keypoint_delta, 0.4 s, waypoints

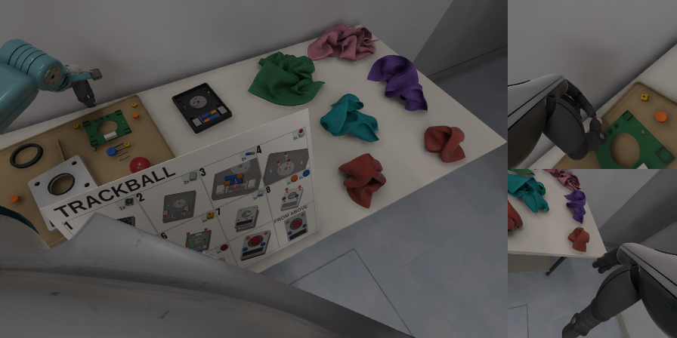R 499 379 104, 0 100 0, 34 0 94, 96, tips 15 -12 123, 21 106 124, 4 106 125. L -441 473 489, -2 100 4, 45 5 -89, 1, tips 18 -34 107, 19 -56 108, 7 -45 63. Base. Head 20 60. Camera 568, 0 87 50, 100 0 0

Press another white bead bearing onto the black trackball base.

R500500500500501500500500500 L651474530499499500504500493t501491495i502509495m500500500 B500500500 E500500
